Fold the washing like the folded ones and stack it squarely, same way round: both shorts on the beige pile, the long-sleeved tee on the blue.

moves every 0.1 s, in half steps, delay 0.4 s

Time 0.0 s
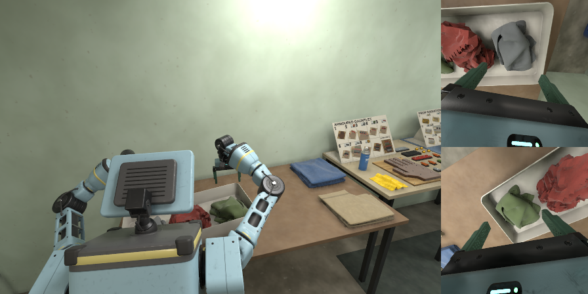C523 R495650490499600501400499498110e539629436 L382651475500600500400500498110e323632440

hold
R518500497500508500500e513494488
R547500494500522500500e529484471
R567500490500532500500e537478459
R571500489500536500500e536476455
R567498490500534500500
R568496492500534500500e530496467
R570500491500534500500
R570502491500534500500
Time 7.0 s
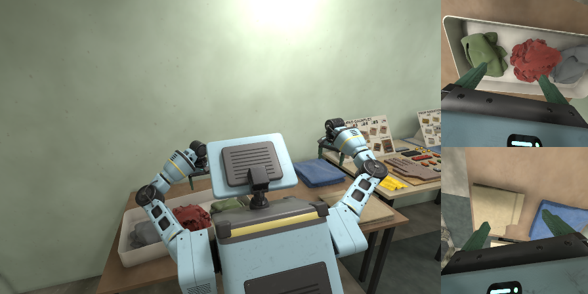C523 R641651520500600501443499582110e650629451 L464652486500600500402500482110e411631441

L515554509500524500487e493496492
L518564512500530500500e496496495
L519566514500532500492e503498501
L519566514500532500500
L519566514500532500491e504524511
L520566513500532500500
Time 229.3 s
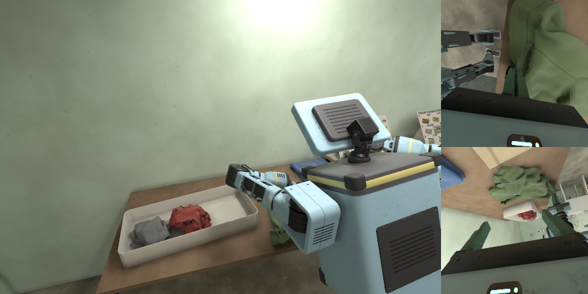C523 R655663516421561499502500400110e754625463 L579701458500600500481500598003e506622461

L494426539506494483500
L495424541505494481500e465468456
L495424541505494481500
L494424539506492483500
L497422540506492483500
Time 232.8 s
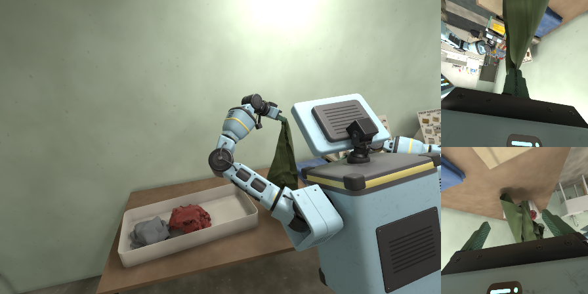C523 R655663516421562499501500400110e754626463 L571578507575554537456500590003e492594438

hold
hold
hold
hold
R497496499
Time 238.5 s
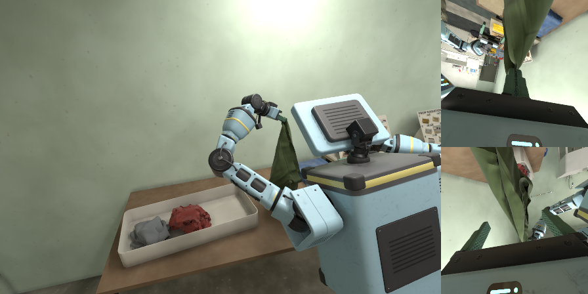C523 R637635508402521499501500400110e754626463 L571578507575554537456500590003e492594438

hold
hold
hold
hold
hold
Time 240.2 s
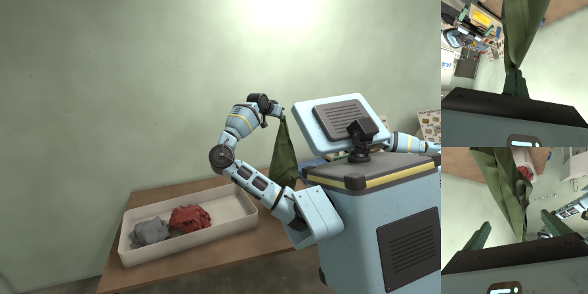C523 R632632509404527502498500400106e751625468 L570576513562554557432500573003e493588434

R486494503498504494496 L495494515500476500500
R484492504500504494500 L495492515502476499500
R484492502 L497492514503476501500
R486492503500504496500 L495494515500476500500
R488494503500504496500 L495492515500478500500
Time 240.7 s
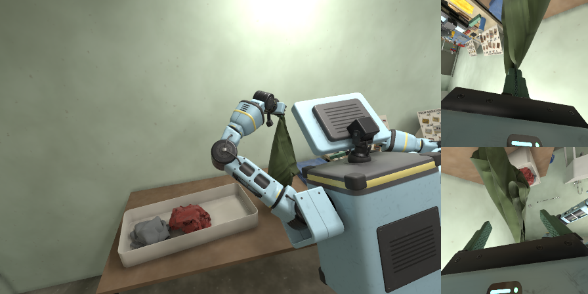C523 R628630510405532505494500400102e749624473 L569574518548554569418501557003e495582432

R492496501 L497494510500486500500
R497498499499500498503 L499496503
hold
R500500500500500500496
hold
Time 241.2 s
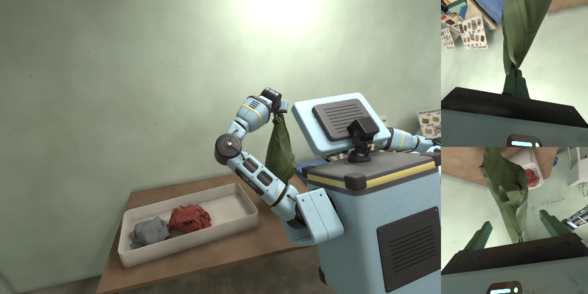C523 R624628511407535508492500400102e746622477 L568573521534554577409500541003e499577432

hold
hold
hold
hold
hold
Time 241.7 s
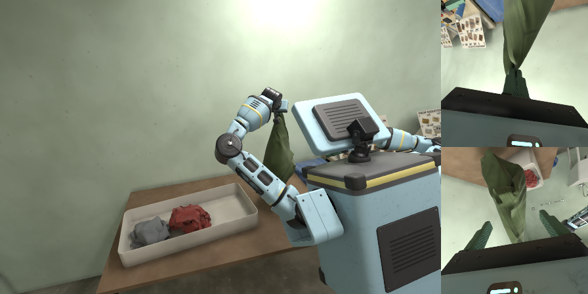C523 R624628511407536508492500400101e746622477 L568573521534554577409500541003e499577432

hold
hold
hold
hold
hold
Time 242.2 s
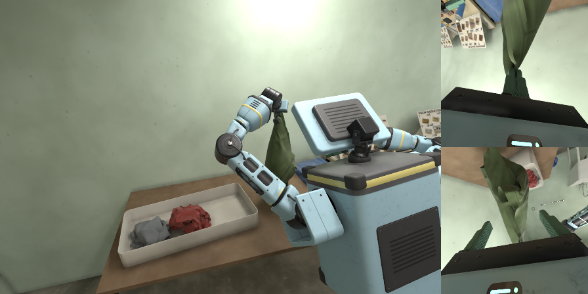C523 R624628511407536508492500400101e746622477 L568573521534554577409500541003e499577432

hold
hold
hold
hold
hold
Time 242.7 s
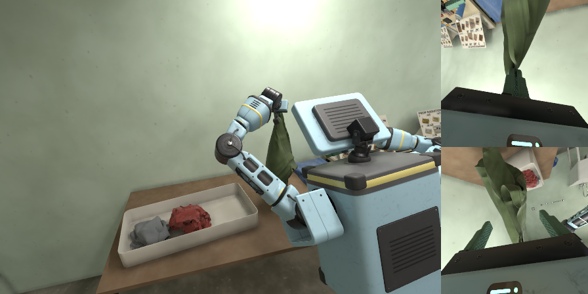C523 R624628511407536508492500400101e746622477 L568573521534554577409500541003e499577432

hold
hold
hold
hold
hold
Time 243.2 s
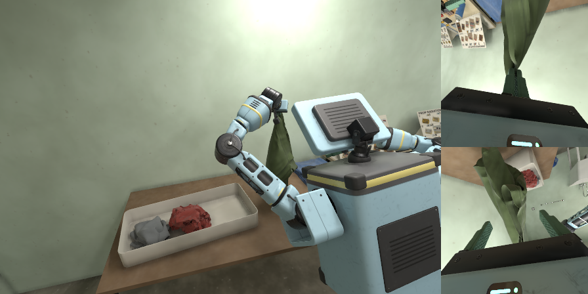C523 R624628511407536508492500400101e746622477 L568573521534554577409500541003e499577432

hold
hold
hold
hold
hold
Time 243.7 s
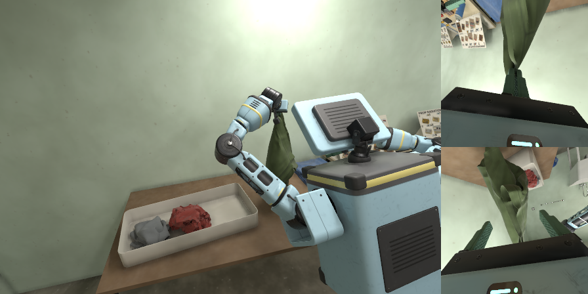C523 R624628511407536508492500400101e746622477 L568573521534554577409500541003e499577432

hold
hold
hold
hold
hold
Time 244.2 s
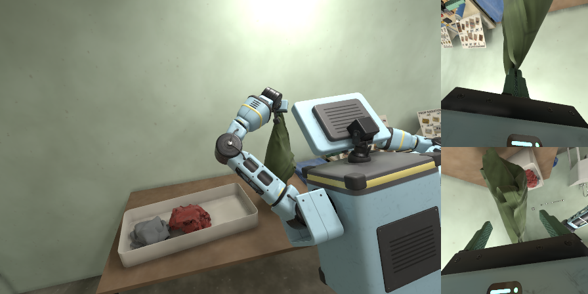C523 R624628511407536508492500400101e746622477 L568573521534554577409500541003e499577432

hold
hold
hold
hold
hold
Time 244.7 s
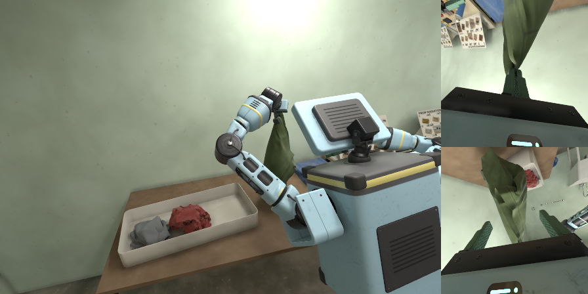C523 R624628511407536508492500400101e746622477 L568573521534554577409500541003e499577432

hold
hold
hold
hold
hold
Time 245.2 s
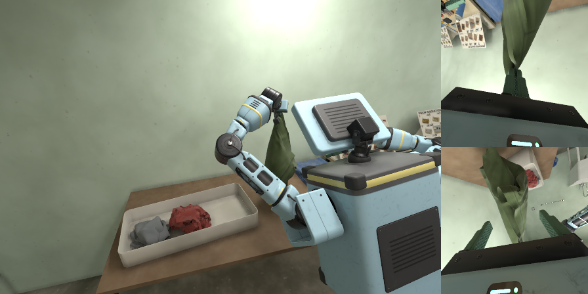C523 R624628511407536508492500400101e746622477 L568573521534554577409500541003e499577432

hold
hold
hold
hold
hold
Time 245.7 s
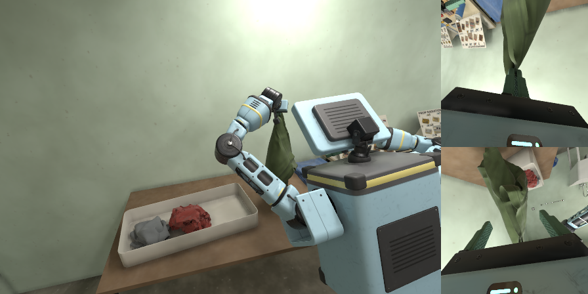C523 R624628511407536508492500400101e746622477 L568573521534554577409500541003e499577432

hold
hold
hold
hold
hold
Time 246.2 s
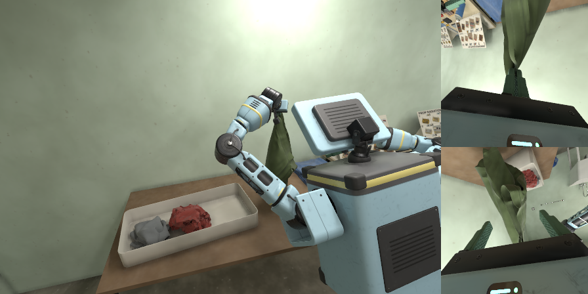C523 R624628511407536508492500400101e746622477 L568573521534554577409500541003e499577432

hold
hold
hold
hold
hold
hold
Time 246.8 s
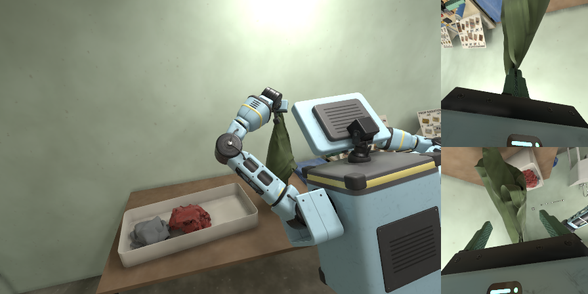C523 R624628511407536508492500400101e746622477 L568573521534554577409500541003e499577432

hold
hold
hold
hold
hold
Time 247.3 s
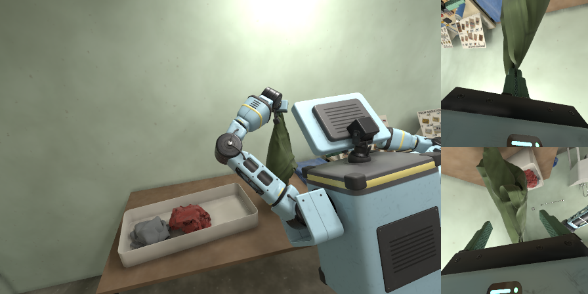C523 R624628511407536508492500400101e746622477 L568573521534554577409500541003e499577432

hold
hold
hold
hold
hold
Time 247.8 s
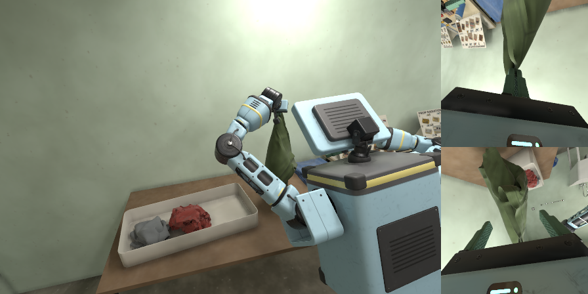C523 R624628511407536508492500400101e746622477 L568573521534554577409500541003e499577432

hold
hold
hold
hold
hold
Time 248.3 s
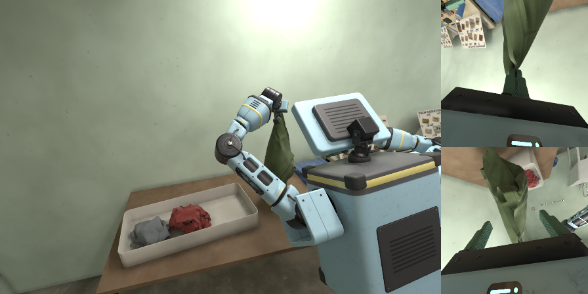C523 R624628511407536508492500400101e746622477 L568573521534554577409500541003e499577432

hold
hold
hold
hold
hold
hold
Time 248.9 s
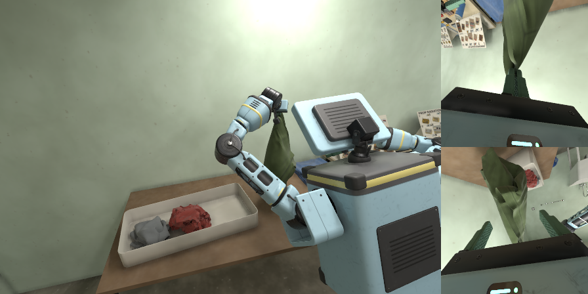C523 R624628511407536508492500400101e746622477 L568573521534554577409500541003e499577432

hold
hold
hold
hold
hold
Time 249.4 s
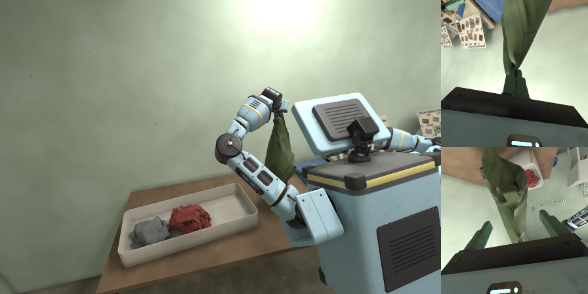C523 R624628511407536508492500400101e746622477 L568573521534554577409500541003e499577432

hold
hold
hold
hold
hold
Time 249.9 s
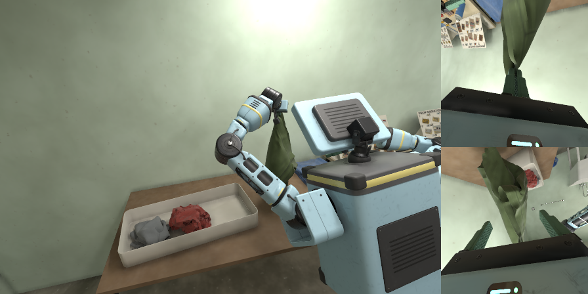C523 R624628511407536508492500400101e746622477 L568573521534554577409500541003e499577432

hold
hold
hold
hold
hold
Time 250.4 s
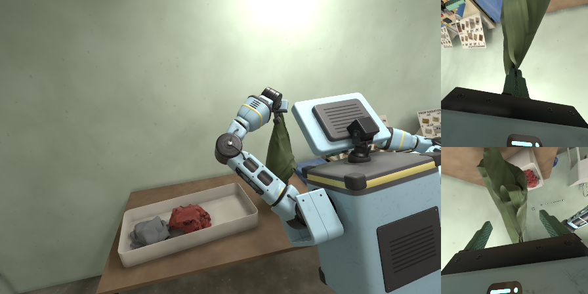C523 R624628511407536508492500400101e746622477 L568573521534554577409500541003e499577432

hold
hold
hold
hold
hold
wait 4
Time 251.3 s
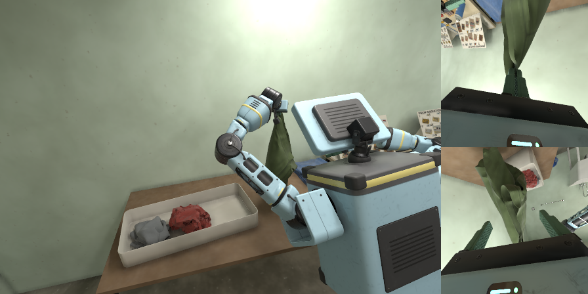C523 R624628511407536508492500400101e746622477 L568573521534554577409500541003e499577432

hold
hold
hold
hold
hold
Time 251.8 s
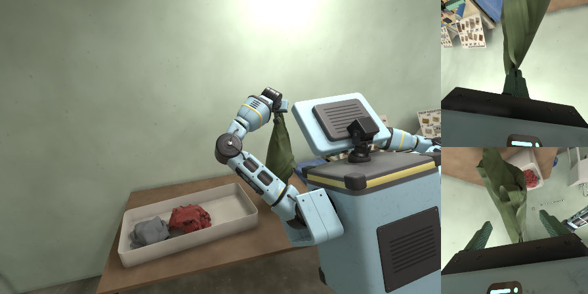C523 R624628511407536508492500400101e746622477 L568573521534554577409500541003e499577432

hold
hold
hold
hold
hold
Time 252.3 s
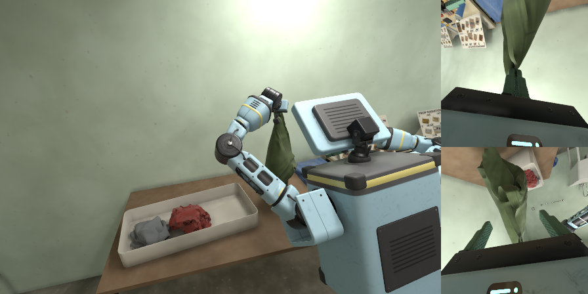C523 R624628511407536508492500400101e746622477 L568573521534554577409500541003e499577432

hold
hold
hold
hold
hold
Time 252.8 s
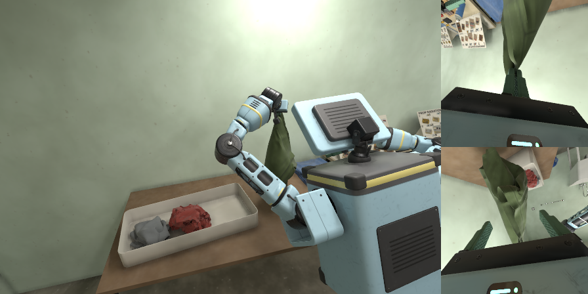C523 R624628511407536508492500400101e746622477 L568573521534554577409500541003e499577432

hold
hold
hold
hold
hold
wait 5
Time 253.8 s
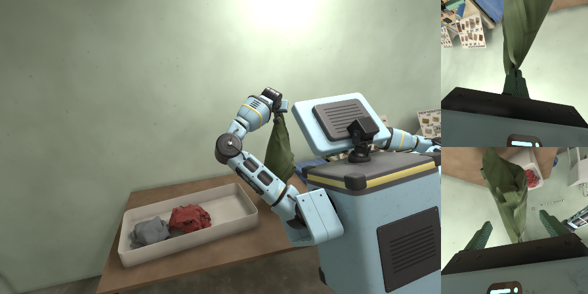C523 R624628511407536508492500400101e746622477 L568573521534554577409500541003e499577432

hold
hold
hold
hold
hold
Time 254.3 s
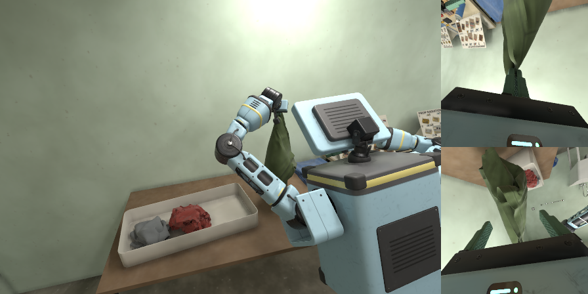C523 R624628511407536508492500400101e746622477 L568573521534554577409500541003e499577432

hold
hold
hold
hold
hold
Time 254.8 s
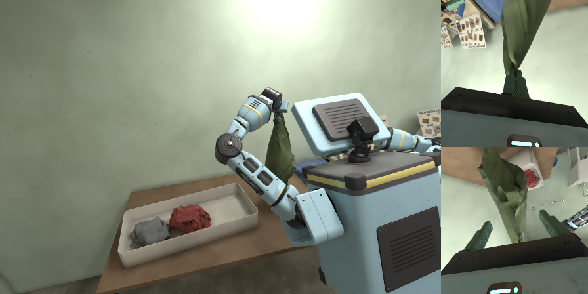C523 R624628511407536508492500400101e746622477 L568573521534554577409500541003e499577432

hold
hold
hold
hold
hold
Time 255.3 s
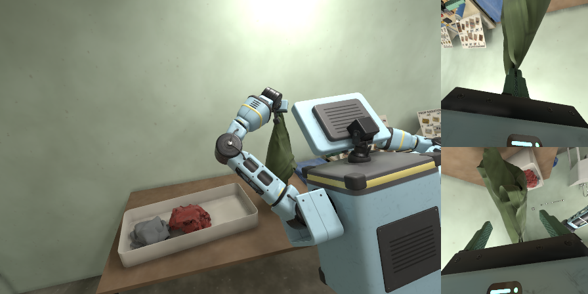C523 R624628511407536508492500400101e746622477 L568573521534554577409500541003e499577432

hold
hold
hold
hold
hold
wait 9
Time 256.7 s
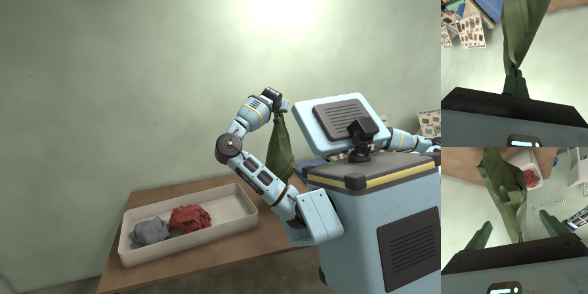C523 R624628511407536508492500400101e746622477 L568573521534554577409500541003e499577432

hold
hold
hold
hold
hold
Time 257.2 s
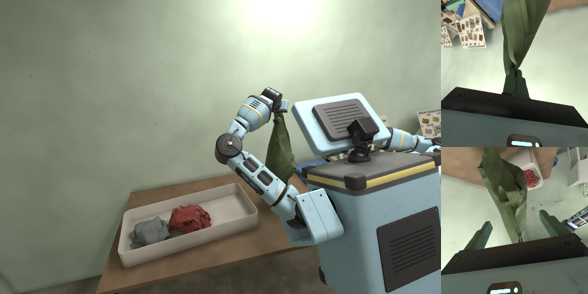C523 R624628511407536508492500400101e746622477 L568573521534554577409500541003e499577432

hold
hold
hold
hold
hold
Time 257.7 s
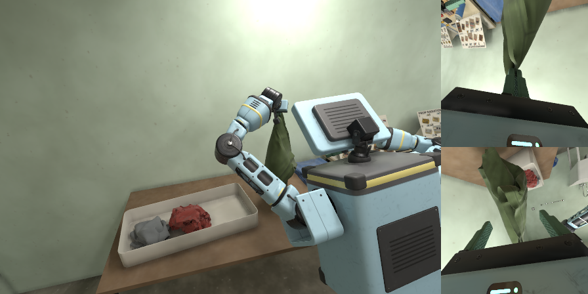C523 R624628511407536508492500400101e746622477 L568573521534554577409500541003e499577432

hold
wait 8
R473502509501486502486
R448504516499472503472
R435506522499466503500e436512576
R436504524500466504475
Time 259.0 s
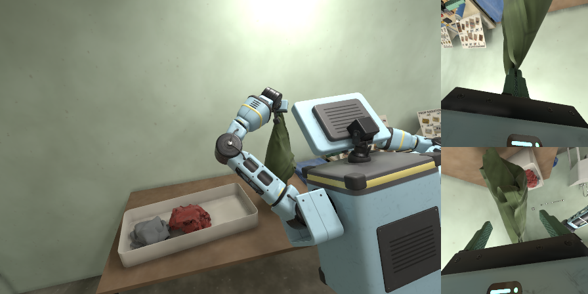C523 R624628511407536508492500400101e746622477 L568573521534554577409500541003e499577432

R439504520500466504500
R442504521500468504486
R440506522501468502500
R444506521501470502500
R463504510499480503500
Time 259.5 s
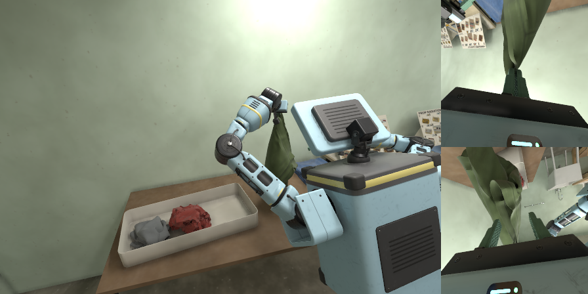C523 R609629516408533480521499402059e729626496 L568573521534554577409500541003e499577432

Re482498509
hold
hold
hold
hold
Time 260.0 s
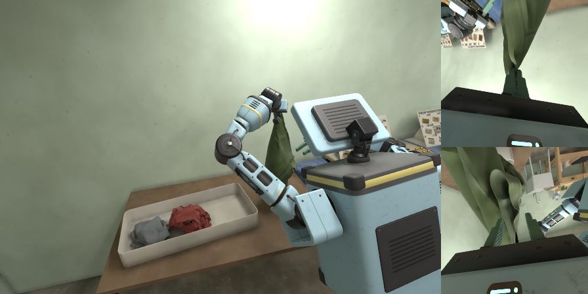C523 R598631520413531461541500409045e712630506 L568573522534554577409500541003e499578432

hold
R500500500
hold
hold
hold
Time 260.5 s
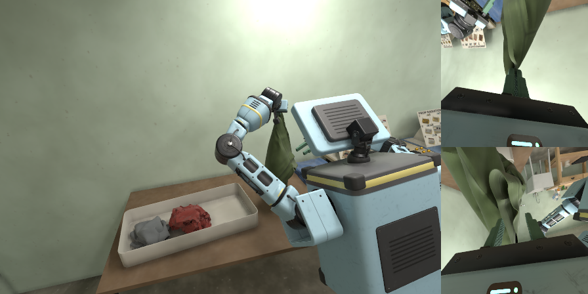C523 R598631520413531461541500409045e713630506 L568573521534554577409500541003e499578432

hold
hold
hold
hold
hold
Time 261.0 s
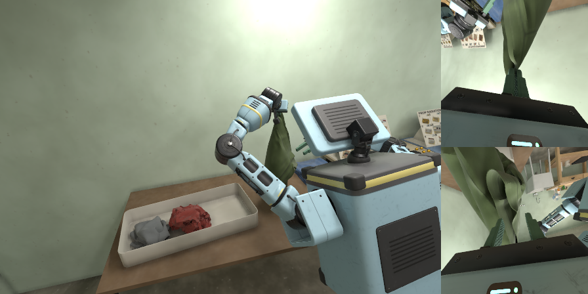C523 R598631520413531461541500409045e713630506 L568573521534554577409500541003e499578432

hold
hold
hold
hold
hold
hold
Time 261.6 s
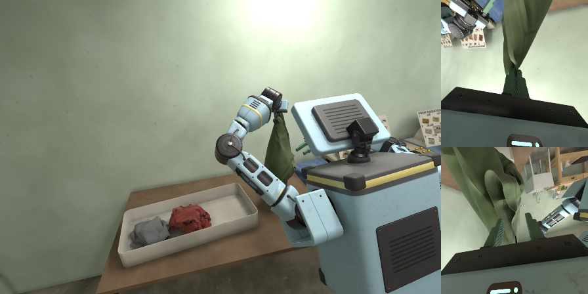C523 R598631520413531461541500409045e713630506 L568573521534554577409500541003e499578432

hold
hold
hold
hold
hold
hold
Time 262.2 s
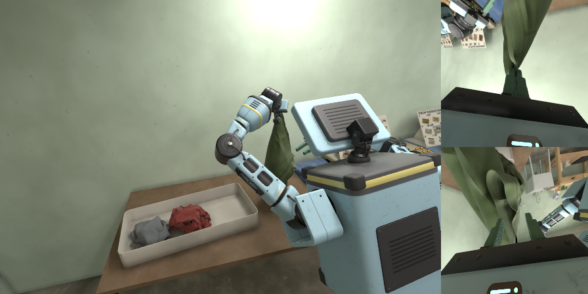C523 R598631520413531461541500409045e713630506 L568573521534554577409500541003e499578432

hold
hold
hold
hold
hold
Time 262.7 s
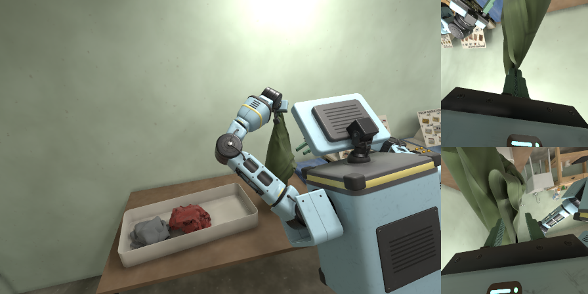C523 R598631520413531461541500409045e713630506 L568573521534554577409500541003e499578432

hold
R490512485500500500493
R478522472
R472520474
R474512483
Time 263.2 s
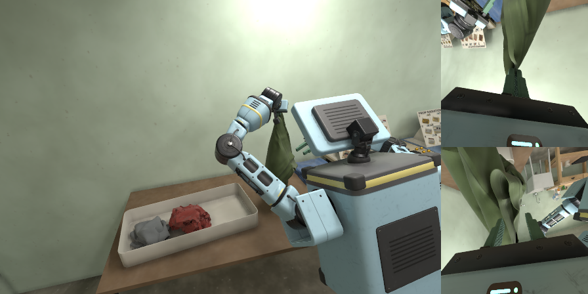C523 R598631520413531461541500409045e713630506 L568573521534554577409500541003e499578432

R473512487
R472512490
R472512490
R475510491
R484506493
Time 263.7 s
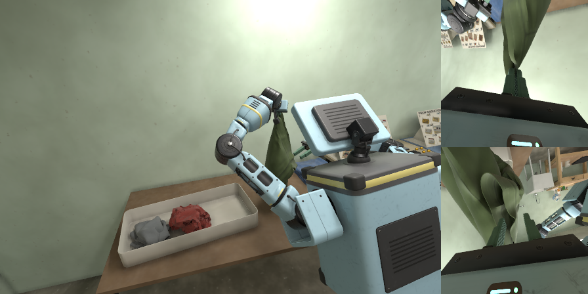C523 R592635515413531461541500409038e710632507 L568573521534554577409500541003e499578432

hold
hold
hold
hold
hold
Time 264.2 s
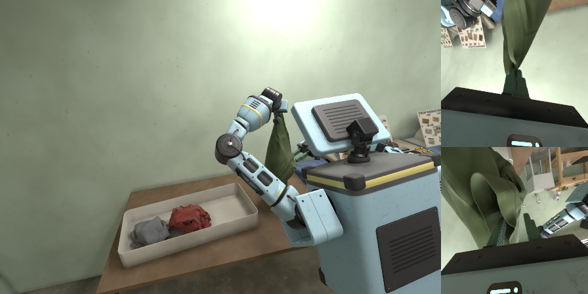C523 R587637513413531461541500409038e706633508 L568573521534554577409500541003e499578432

hold
hold
hold
R500500500500500500490
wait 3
R499500498500500500491
hold
hold
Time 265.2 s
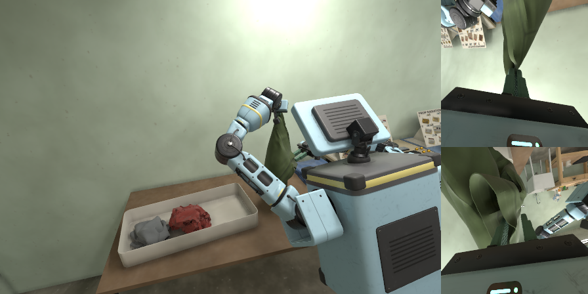C523 R587637513413531461541500409028e706633508 L568573521534554577409500541003e499578432

hold
R502500499500500500491
hold
R500500500500500500497
hold
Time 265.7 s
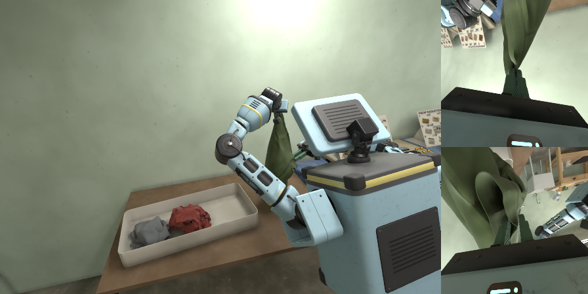C523 R587637513413531461541500409019e706633508 L568573521534554577409500541003e499578432

R500500500500500500495
hold
hold
hold
hold
